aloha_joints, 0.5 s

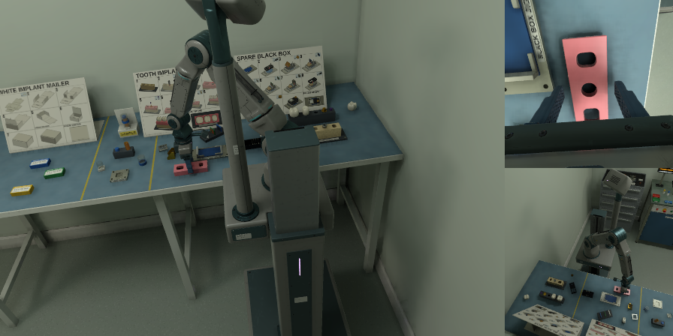R joints -55 36 0 118 0 26 -37, 318 358 32, 0 0 -100, -100 -2 0, 70. Torso joints 580. Base. Camera -993 124 1032, 78 -1 -63, -9 -99 -10
[-0.952, 0.635, -0.004, 2.058, -0.008, 0.450, -0.638, 0.63, 0.580, 0.000, 0.000, 0.000]

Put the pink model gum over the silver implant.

[-0.952, 0.660, -0.003, 2.057, -0.009, 0.425, -0.636, 0.63, 0.580, 0.000, 0.000, 0.000]
